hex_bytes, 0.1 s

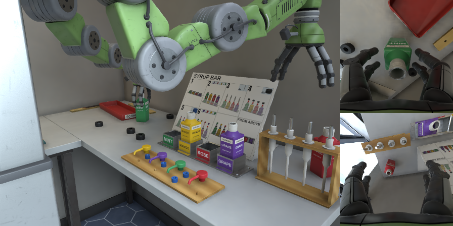R 359 119 749, 0 100 0, -52 0 85, 126, tips 18 -74 147, 18 74 147, -18 74 147, -18 -74 147. L -155 316 1380, -1 100 -1, 28 1 96, 80, tips 18 48 146, 18 -47 146, -18 -47 146, -18 47 146. Base. Camera 1220, -1 27 96, 100 3 0

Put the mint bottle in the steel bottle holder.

8008008008008008000008008008008008008008008008008008008008008008008008008005DD800800800800800800800800800800800800800800800
